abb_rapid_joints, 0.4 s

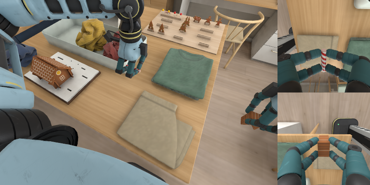R joints 99 58 -84 120 -78 99 64, 397 -198 243, 0 1 -100, -100 0 0, 20, tips 19 -18 131, 19 18 131, -19 18 130, -19 -18 131. L joints 120 57 -107 120 -72 89 60, 400 198 242, 0 0 -100, 100 -1 0, 6, tips 19 11 109, 19 -11 109, -19 -11 109, -19 11 109. Torso joints 731. Base. Head 27 55. Camera 117 30 580, 51 26 -82, 45 -89 0
T_ROB_R: MoveAbsJ [99.4,57.9,-84.0,120.2,-78.3,99.2,63.8], vmax, fine, tool0;
T_ROB_R: g_MoveTo 20.4;
T_ROB_R: Set_thumb [18.7,-18.1,130.6];
T_ROB_R: Set_index [18.6,18.4,130.9];
T_ROB_R: Set_middle [-18.6,18.1,130.1];
T_ROB_R: Set_ring [-18.6,-18.4,130.7];
T_ROB_L: MoveAbsJ [119.8,57.1,-107.0,119.9,-72.2,89.1,59.9], vmax, fine, tool0;
T_ROB_L: g_MoveTo 5.5;
T_ROB_L: Set_thumb [18.6,10.6,108.6];
T_ROB_L: Set_index [18.6,-11.1,108.7];
T_ROB_L: Set_middle [-18.6,-10.8,108.5];
T_ROB_L: Set_ring [-18.6,10.6,108.5];
Set_torso [730.5];
Set_base [0.0,0.0,0.0];
Set_head [26.8,55.1];

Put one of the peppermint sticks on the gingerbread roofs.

T_ROB_R: MoveAbsJ [99.4,57.7,-84.0,120.2,-78.3,99.2,63.9], vmax, fine, tool0;
T_ROB_R: g_MoveTo 5.4;
T_ROB_R: Set_thumb [18.7,-7.1,126.8];
T_ROB_R: Set_index [18.6,-0.7,123.7];
T_ROB_R: Set_middle [-18.6,0.0,123.0];
T_ROB_R: Set_ring [-18.6,-0.4,123.6];
T_ROB_L: MoveAbsJ [119.8,57.2,-107.0,119.9,-72.2,89.1,59.8], vmax, fine, tool0;
T_ROB_L: g_MoveTo 0.0;
T_ROB_L: Set_thumb [18.6,7.8,106.8];
T_ROB_L: Set_index [18.6,-7.2,106.6];
T_ROB_L: Set_middle [-18.6,-7.3,106.4];
T_ROB_L: Set_ring [-18.6,7.1,106.4];
Set_base [-14.6,84.9,0.0];
Set_head [26.7,55.1];
